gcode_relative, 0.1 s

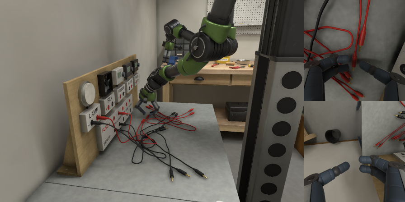R 383 -461 1054, 20 0 -98, 0 100 0, 19, tips 0 -19 129, 12 18 131, -12 18 131. L 443 -125 819, 3 -5 -100, 100 -3 3, 20, tips 0 19 130, 12 -18 131, -12 -18 131. Base. Camera 225 874 1252, 18 -93 -33, -98 -18 -2

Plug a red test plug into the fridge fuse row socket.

T1 G91 G1 X0.0 Y0.0 Z0.0 A0.0 B0.0 C0.0 S19.6
T2 G91 G1 X0.5 Y-0.8 Z-4.0 A0.0 B0.0 C0.0 S20.1
